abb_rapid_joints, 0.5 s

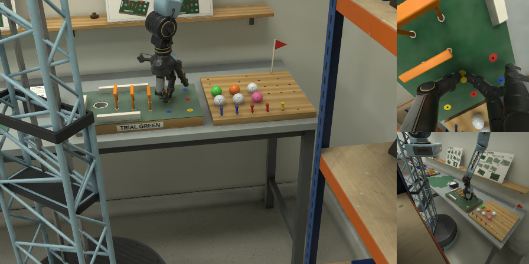R joints 16 79 8 121 5 -26 -29, 470 -28 42, 11 7 -99, 98 15 12, 4, tips 0 -15 176, 30 101 175, 0 13 179, -30 101 174. Torso joints 894. Base. Camera -860 -1033 832, 73 48 -50, 53 -85 -3
MoveAbsJ [16.5,79.4,7.8,121.1,5.1,-25.7,-29.2], vmax, fine, tool0;
g_MoveTo 4.3;
Set_thumb [0.0,-14.5,175.9];
Set_index [30.3,101.1,174.6];
Set_middle [0.0,13.1,178.5];
Set_ring [-30.3,101.5,174.4];
Set_torso [893.7];
Set_base [0.0,0.0,0.0];

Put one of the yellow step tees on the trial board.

g_MoveTo 18.5;
Set_thumb [0.0,-24.1,175.5];
Set_index [30.3,111.1,167.9];
Set_middle [0.0,21.1,178.1];
Set_ring [-30.3,111.3,167.8];
Set_base [-0.1,0.0,0.0];
